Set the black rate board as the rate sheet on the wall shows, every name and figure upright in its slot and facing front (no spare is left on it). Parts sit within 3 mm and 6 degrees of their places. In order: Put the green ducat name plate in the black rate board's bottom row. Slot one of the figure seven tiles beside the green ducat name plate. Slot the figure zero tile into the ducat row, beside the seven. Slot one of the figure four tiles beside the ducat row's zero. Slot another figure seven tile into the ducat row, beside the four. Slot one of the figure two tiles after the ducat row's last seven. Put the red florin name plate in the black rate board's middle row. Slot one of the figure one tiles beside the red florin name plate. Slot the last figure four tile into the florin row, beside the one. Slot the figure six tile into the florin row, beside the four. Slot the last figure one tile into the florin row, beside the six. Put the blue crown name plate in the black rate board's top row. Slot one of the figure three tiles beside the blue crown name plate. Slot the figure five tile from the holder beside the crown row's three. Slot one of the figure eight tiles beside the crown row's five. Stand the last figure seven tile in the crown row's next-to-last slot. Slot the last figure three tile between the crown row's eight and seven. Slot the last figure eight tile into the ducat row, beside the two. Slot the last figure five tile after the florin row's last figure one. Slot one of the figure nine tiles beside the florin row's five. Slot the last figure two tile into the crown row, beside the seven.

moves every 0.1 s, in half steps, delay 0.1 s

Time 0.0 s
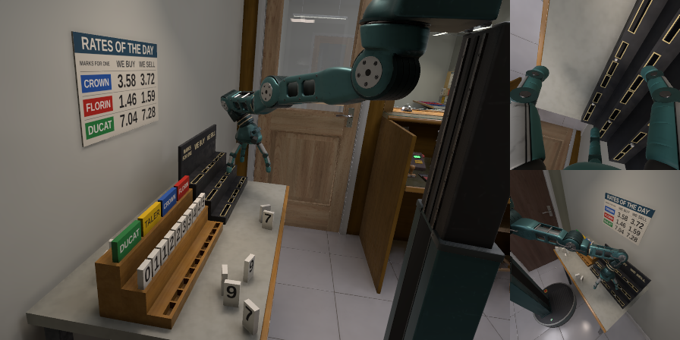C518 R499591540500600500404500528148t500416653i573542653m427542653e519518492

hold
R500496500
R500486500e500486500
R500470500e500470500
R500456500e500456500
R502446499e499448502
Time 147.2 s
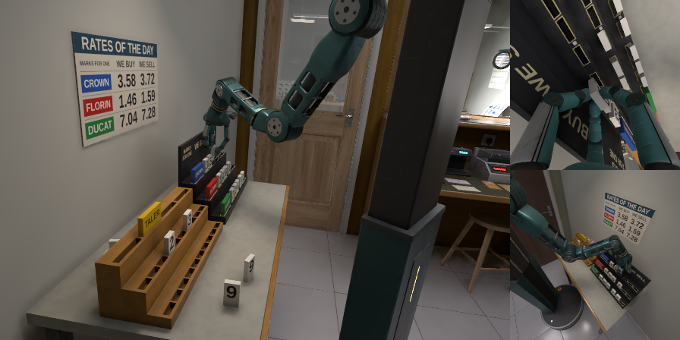C518 R466577546489599502536505407012t500487651i515509653m489506650e525541486

R501506502499502493500
R501510502497504487500
R498510501497502490500
R500508503
R501512502
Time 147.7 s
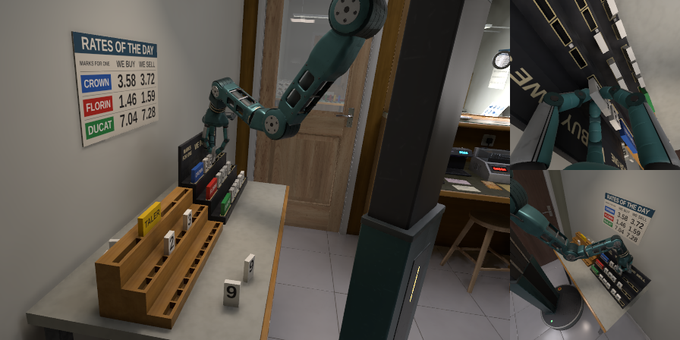C518 R467579546495600500535502406012t500487651i515509653m489506650e522540487

R500514500
R499514498501500502500
R497514500
R497514500501500504500
R497512500501500507500
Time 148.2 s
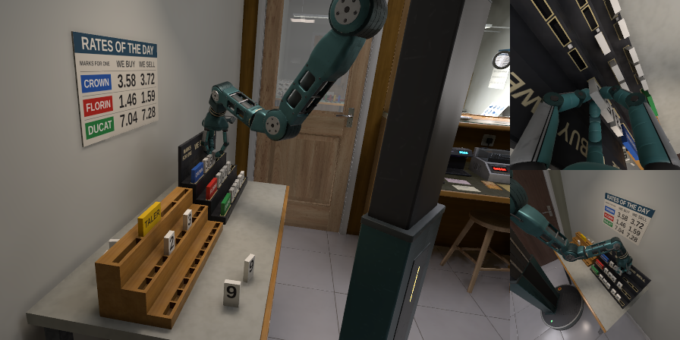C518 R466583546495600501535503406012t500487651i515509653m489506650e523540486

R498510501501500514500
R503510500502502519500
R503508500504502515500
R502506499502500506500
hold
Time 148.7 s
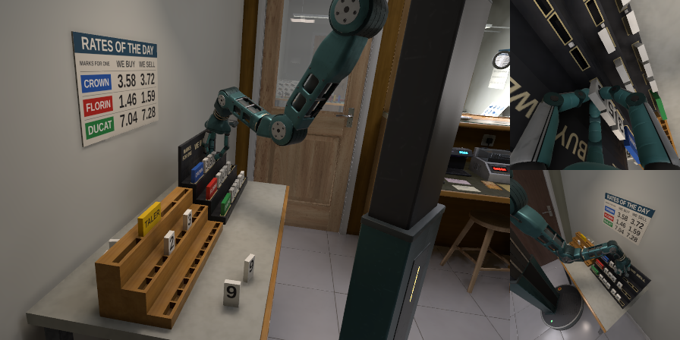C518 R466584547483599503533509406012t500486651i515508652m489506650e527543484

hold
R500504500
Rt500501499i492496497m502499499
R501500502t500494500i501500499m495503501
R501496502t500489501i506504500m490506502
R502478499t500489501i507504500m489506502
R502454496m492505502
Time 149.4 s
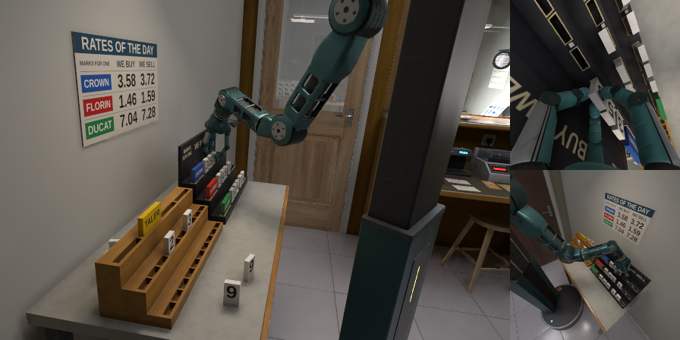C518 R466584547483599503534508406021t500481651i517510652m485509651e528543484

R506434488501498502500t500498501m497502501
R507424474501496502500i501500500
R499420444501490502500
R484420416500482500500
R462434398500476497500m501500500
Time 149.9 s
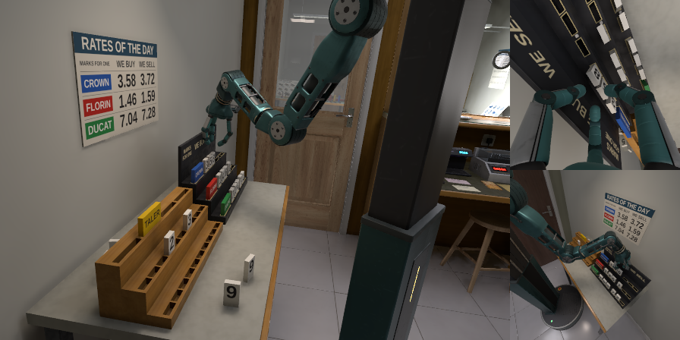C518 R467567541482598503537510407035t500474653i522513652m478513653e527543483

R441450391499474496500
R425466391499472496500
R419476393499470493500
R417486393499470493500
R418496389498470494500
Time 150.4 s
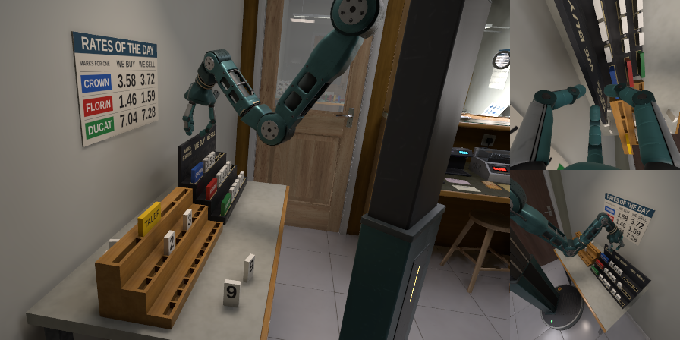C518 R452555513485599500558509419034t500475653i522513652m478513653e517541476

R425512384496468495500
R432526383498468497500
R445540383498468497500
R456548384496468498500
R467558383494468499500
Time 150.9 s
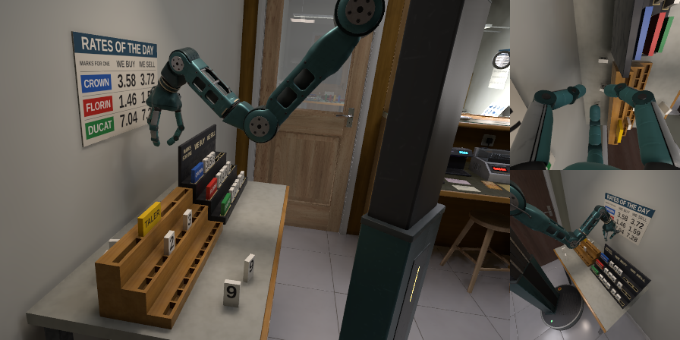C518 R433559483491599496578504438034t500475653i522513652m478513653e508537464

R473566380494468499500
R479570378494468499500
R482570378494468499500
R484570377493468501500
R481570377493468501500
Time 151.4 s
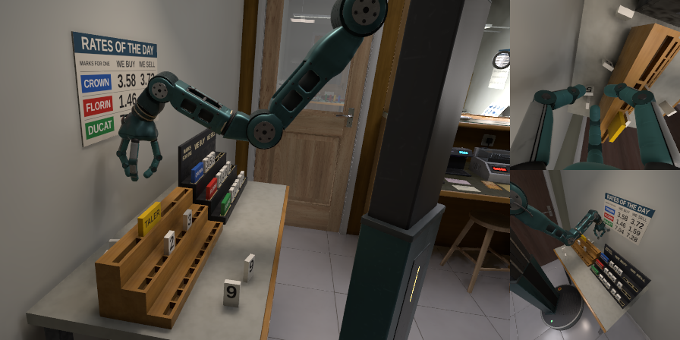C518 R426576452495599490593501463034t500475653i522513652m478513653e508538453

R483572383493468501500
R485572389494468502500
R490572398496470501500
R492570409497474502500
R495560440497484502500
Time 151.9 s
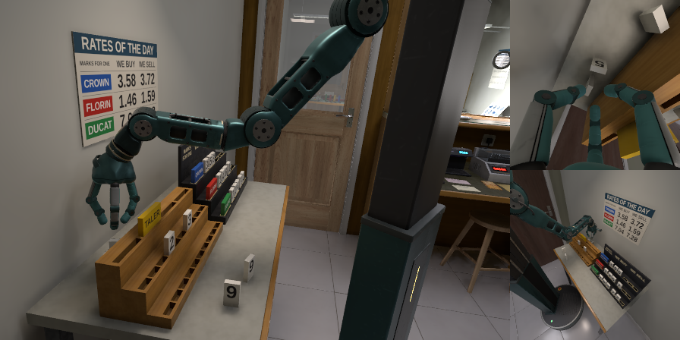C518 R423595421500599484600499492034t500475653i522513652m478513653e505535443

R500548472497492502500
R502526493
R501510502
hold
hold
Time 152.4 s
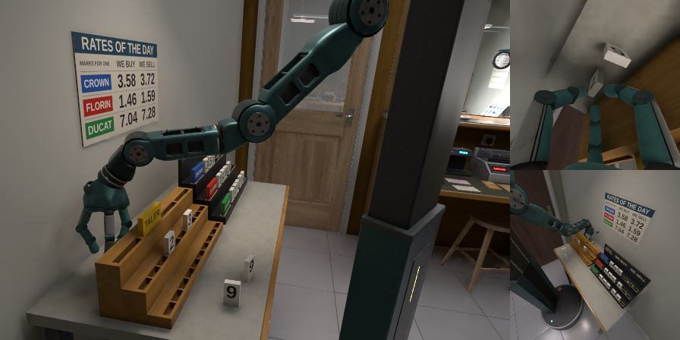C518 R422605413500598483600500500034t500475653i522513652m478513653e501531440

R496494501499510498500
R491488502496526495500
R487480503493550491500
R484474505489570486500
R482468507486584483500
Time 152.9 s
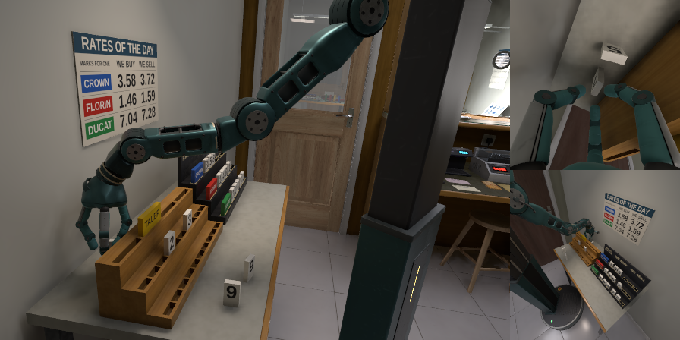C518 R421603413500598480598496481034t500475653i522513652m478513653e500530439

R484466505485592481500
R491470502486596483500
R497472500486598486500
R504474499486598486500
R507474499486598488500
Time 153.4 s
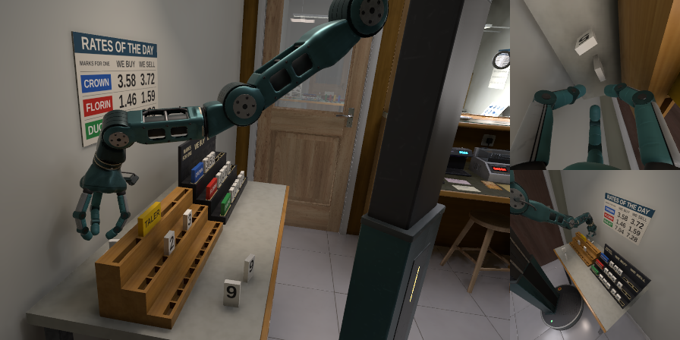C518 R418595414493595469552477418034t500475653i522513652m478513653e493521436

R507474499486598488500
R509476498484598487500
R506474498484596487500
R506474498484596487500
R506474498486598486500
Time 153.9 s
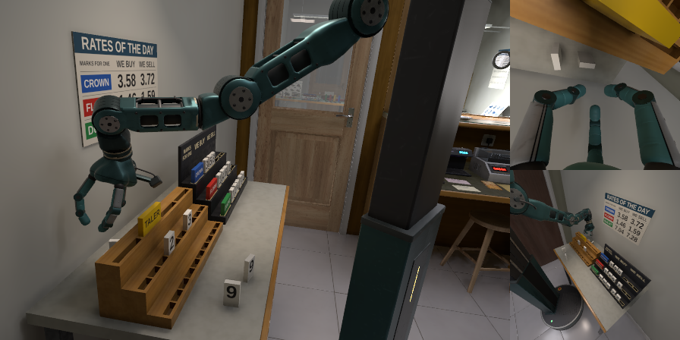C518 R419589413474592471468463413034t500475653i522513652m478513653e490517434

R505472496486598486500
R503472498485596484500
R503474500485596484500
R503476500485596484500
R504476499486598483500
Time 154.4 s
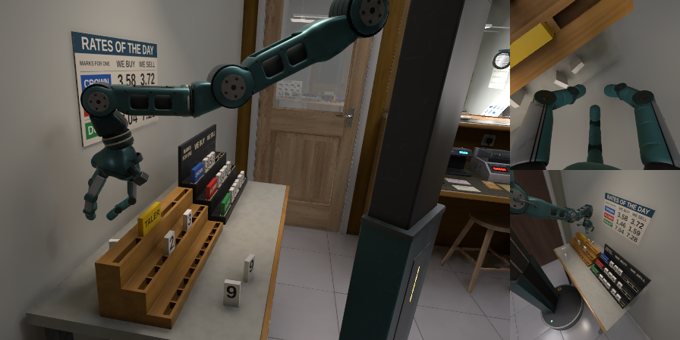C518 R420582413466593486410464475034t500475653i522513652m478513653e486512435

R504474499486598483500
R504472499485596481500
R506474501485596481500
R506474501487596480500
R508478501488588482500
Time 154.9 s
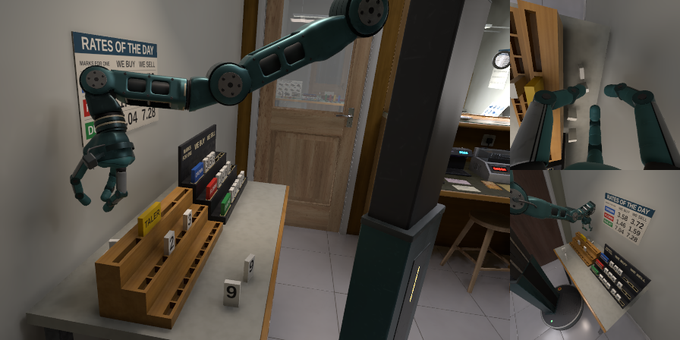C518 R421575413476597500421480558034t500475653i522513652m478513653e485512438

R507482502488576484500
R506496501491556489500
R503506500495534494500
R502508499498514497500
hold
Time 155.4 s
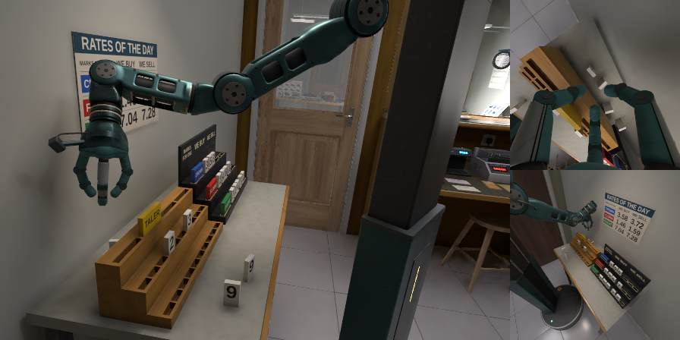C518 R423572413489599502466494594034t500475653i522513652m478513653e488516441

R498500501500500500500
hold
hold
R500506500e502510499
R502520499e502522499
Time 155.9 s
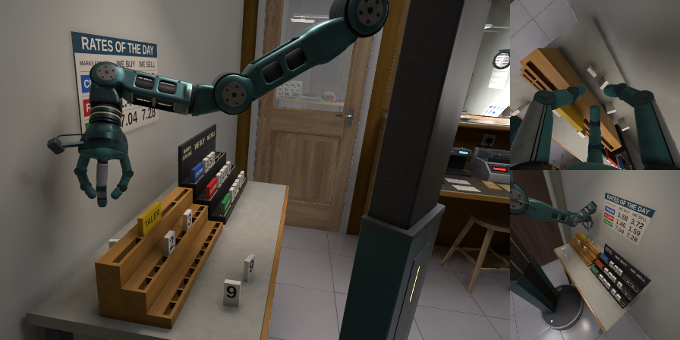C518 R423573413490599502468495595034t500475653i522513652m478513653e488516441

R502534499e502536499
R500546500e500542500
R498558501e500546500
R498554501e500546500
R500550500e500548500
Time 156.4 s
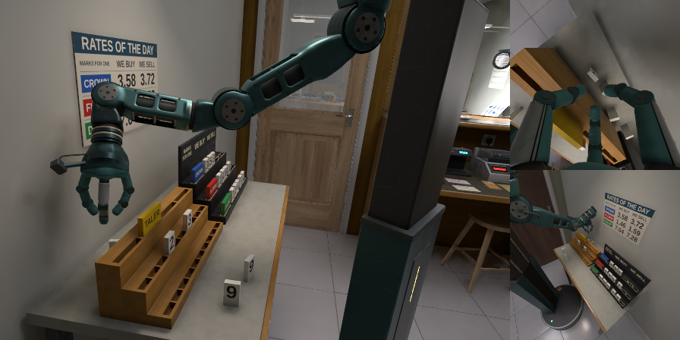C518 R423584413490599502468495595034t500475653i522513652m478513653e488525441

R500544500e500548500
R502544499e500548500
R500544500e500546500
R500546500e500546500
R500546500e500546500
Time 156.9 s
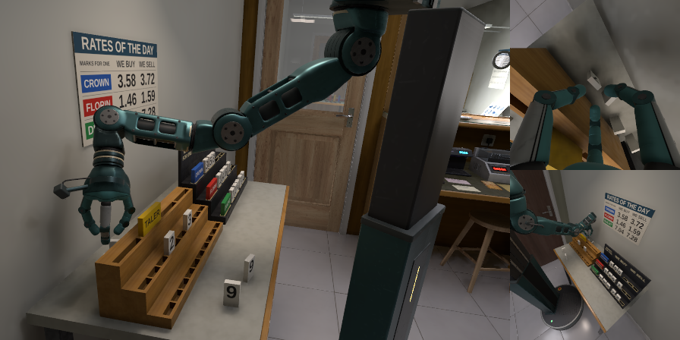C518 R423596413490599502468495595034t500475653i522513652m478513653e488538441

R500544500e500546500
R500536500e500546500
R500520500e500534500
R500506500
hold
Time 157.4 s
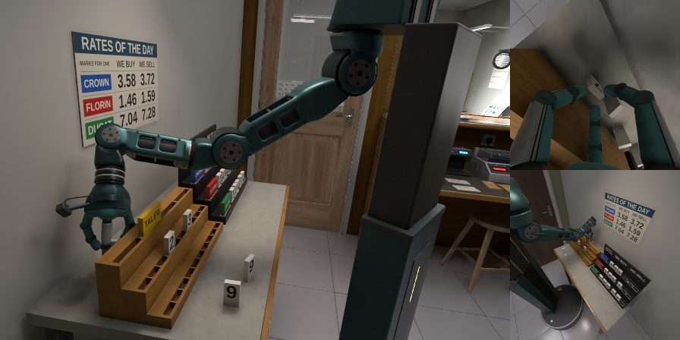C518 R423605413490599502468495595034t500475653i522513652m478513653e488549441

hold
hold
R503518500
R504534502
R504536502
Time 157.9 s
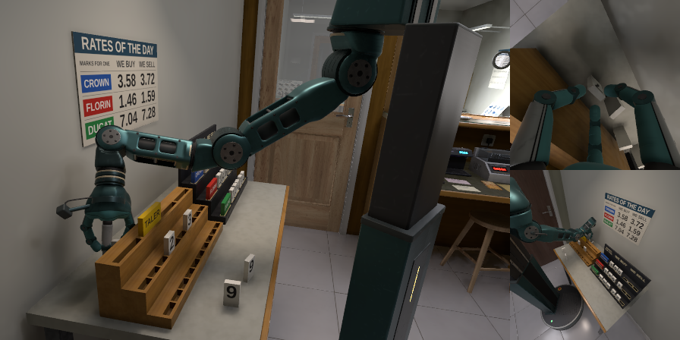C518 R423607413490599502468495595034t500475653i522513652m478513653e488549441

R500524500
R498512501
R500504500
hold
hold
Rt500506500i496497500m505497500
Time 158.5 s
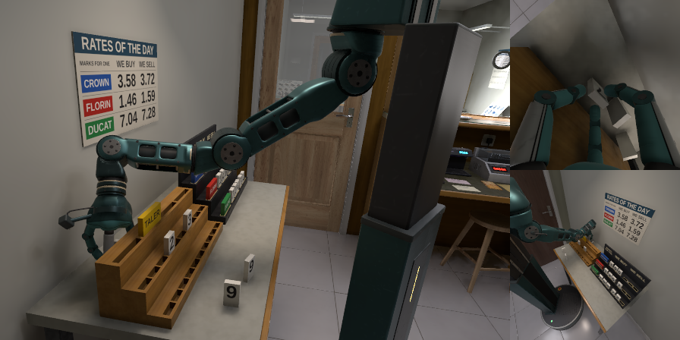C518 R423612413490599502468495595034t500475653i522513652m478513653e488550441

Rt500512500i491495500m510494500
Rt500512499i490494500m511494499
Rt500506499i494497500m506497499
Ri498499499
Rt500504498i493496496m505497497
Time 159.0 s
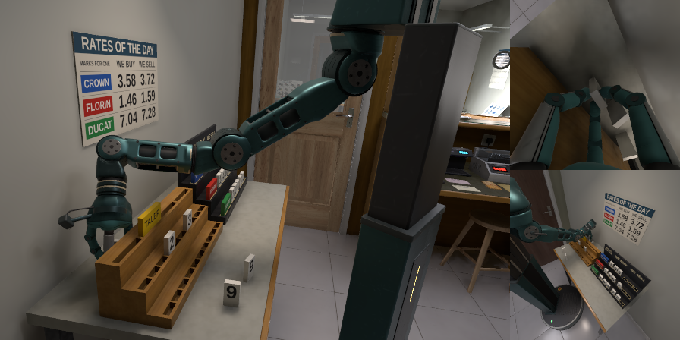C518 R423612413490599502468495595016t500485653i516509654m487508653e488550441

Rt500507497i489494494m509495495
Rt500508496i488493493m510494494
hold
R500496500
R500492500
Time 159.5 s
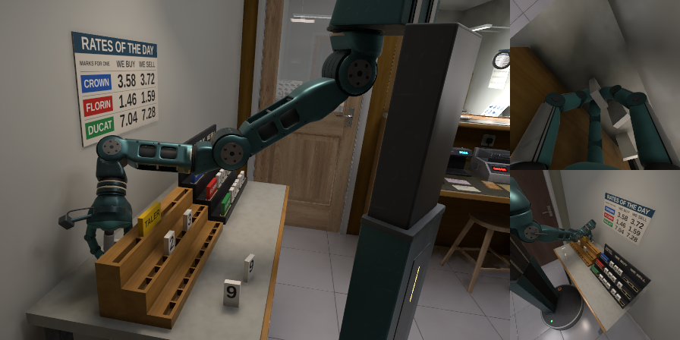C518 R423612413490599502468495595011t500488651i516509652m490506651e488550441

R500490500
R501492502
hold
hold
hold
R500496500
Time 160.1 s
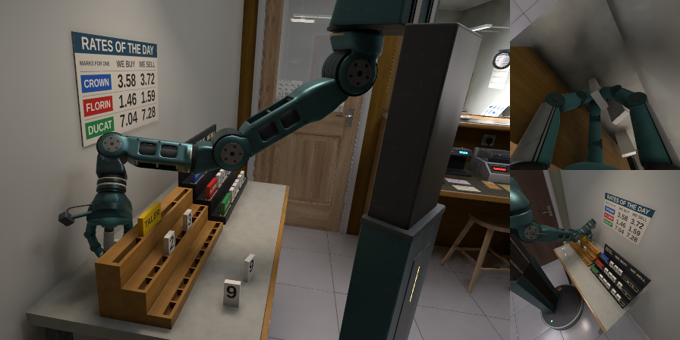C518 R423610413490599502468495595011t500489651i516509652m490506650e488550442

R500486500e500486500
R500472500e500470500
R500458500e500460500
R502448499e500460500
R502448499e500460500
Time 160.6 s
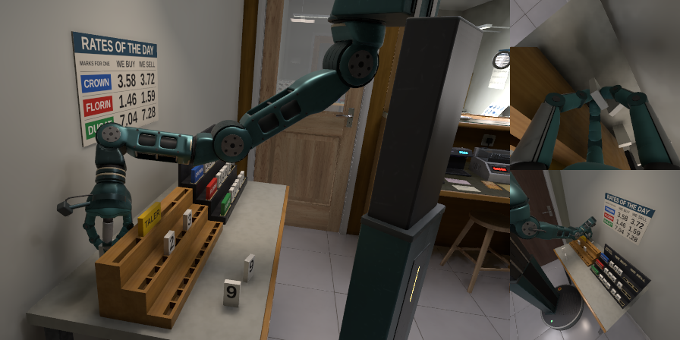C518 R423603413490599502468495595011t500489651i516509652m490506650e488545442

R500454500e500458500
R500462500e500460500
R500462500e500460500
R501460502e500460500
R501458502e500458500
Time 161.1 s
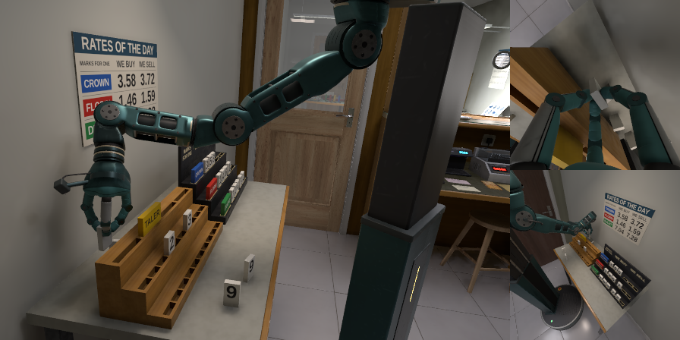C518 R423592413490599502468495595011t500489651i516509652m490506650e488534441

R500458500e500458500
R500462500e500460500
R500462500e500460500
R500460500e500460500
R500464500e500460500
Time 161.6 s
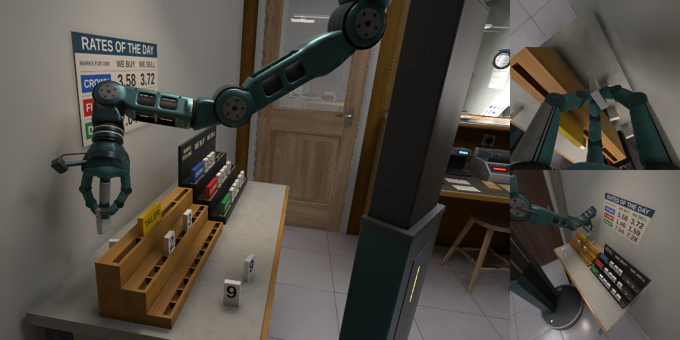C518 R423581413490599502468495595011t500489651i516509652m490506650e488524442

R500478500e500464500
Re501480502
hold
hold
R500498500
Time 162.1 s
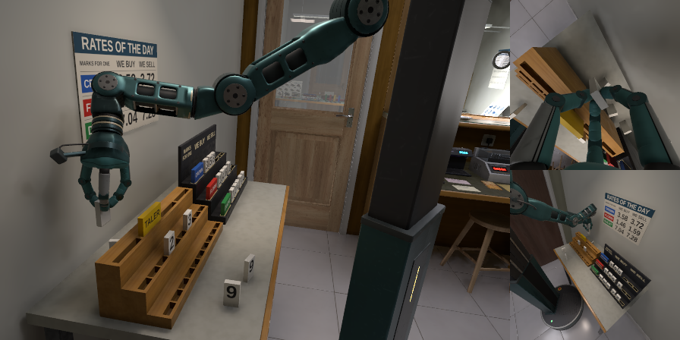C518 R423577413490599502468495595011t500489651i516509652m490506650e488517441

hold
R501498504500496503500
R497500515495488507500
R492504532490476513500
R487510551486460524500
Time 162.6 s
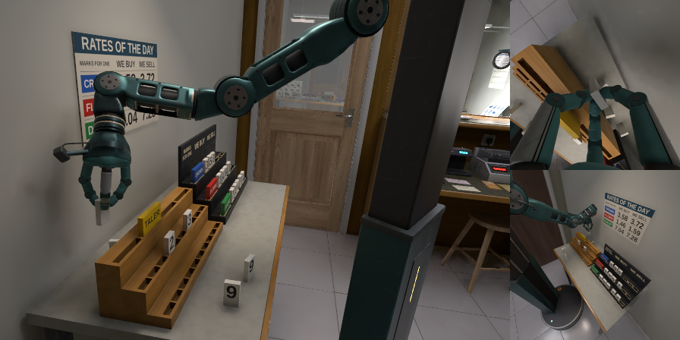C518 R423577415487599499463496593011t500489651i516509652m490506650e489518442

R484514569482446532500
R483516588478432540500
R485514599478426549500
R492506602478424553500
R496494603483426555500
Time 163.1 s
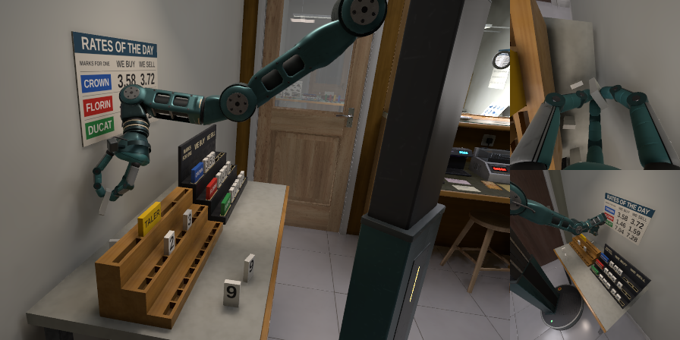C518 R418581435462587468422488561010t500489651i516509652m491505650e492523458

R499482614489426557500
R505472622498428558500
R510462625505432555500
R516456626513438548500
R519450626518446542500
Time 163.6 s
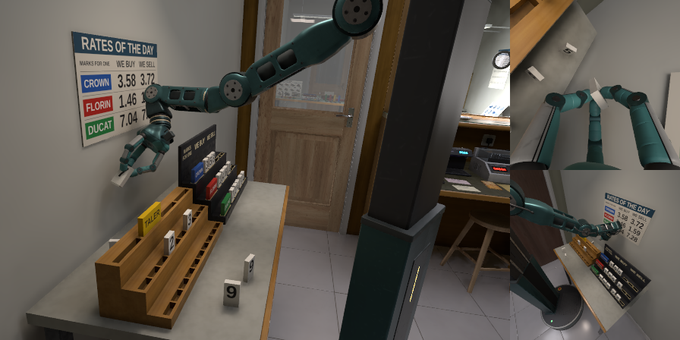C518 R419574465456564437415448507010t500489651i516509652m491505650e491517478

R523448622522450537500
R526446622523454532500
R528448621525458528500
R529454623528460526500
R529456623533460525500
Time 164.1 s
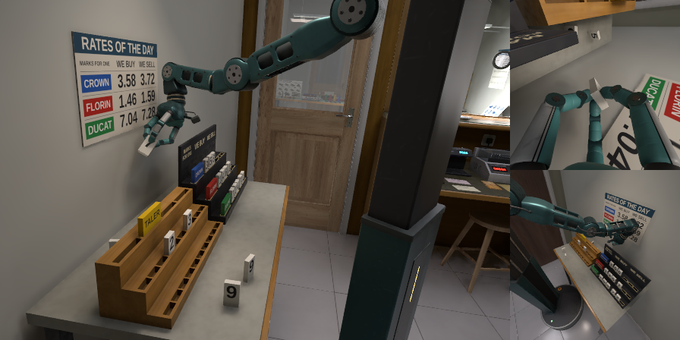C518 R426561497465564432441429463010t500489651i516509652m491505650e492508494

R528452624536458522500
R528448621539458520500
R534446616541456516500
R545446610544456513500
R562444607546454509500
